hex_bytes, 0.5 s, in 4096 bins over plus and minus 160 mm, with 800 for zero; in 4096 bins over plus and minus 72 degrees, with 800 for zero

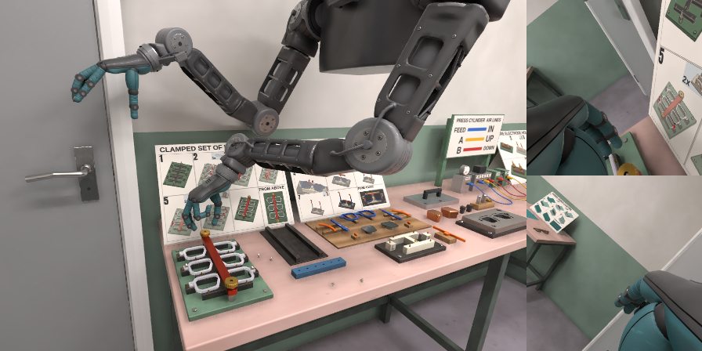R -352 33 666, -30 94 -15, -74 -33 -58, 96, tips 15 -12 123, 21 106 124, 4 106 125, -13 107 122. L -152 338 712, 0 100 0, 90 0 43, 42, tips 15 -19 124, 24 -75 125, 6 -75 126, -10 -40 66. Base. Camera 422, 1 27 96, 100 -3 0

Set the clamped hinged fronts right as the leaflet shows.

80080080080080080000080080080080080080080080080080080080080780F8757F67FD7F7924800800800800800800800800800800800800800800800
